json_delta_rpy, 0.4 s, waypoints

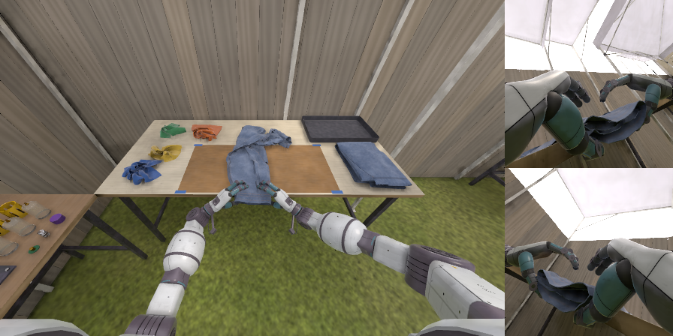R 650 -59 817, 54 77 -34, 19 28 94, 89, tips 21 3 153, 30 113 154, 6 113 154. L 651 54 818, 54 -77 -34, -20 28 -94, 90, tips 21 -3 153, 30 -113 155, 6 -113 154. Base. Head 0 45. Camera 115 0 1546, 71 0 -71, 0 -100 0

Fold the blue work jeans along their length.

{"right": {"position": {"x": -2.8, "y": -0.6, "z": 22.8}, "rotation": {"roll": 0.2, "pitch": -0.2, "yaw": 0.2}, "thumb": {"thumb_x": 0.1, "thumb_y": 0.1, "thumb_z": 0.0}, "index": {"index_x": 0.0, "index_y": -0.5, "index_z": 0.0}, "middle": {"middle_x": 0.0, "middle_y": 0.1, "middle_z": 0.0}}, "left": {"position": {"x": -2.1, "y": 0.0, "z": 21.4}, "rotation": {"roll": -0.1, "pitch": -0.1, "yaw": -0.1}, "grip": 0.76, "thumb": {"thumb_x": 0.1, "thumb_y": -0.3, "thumb_z": 0.1}, "index": {"index_x": -0.1, "index_y": 0.3, "index_z": -0.1}, "middle": {"middle_x": 0.0, "middle_y": 0.3, "middle_z": 0.0}}, "head": {"pan": 0.0, "tilt": -0.1}}
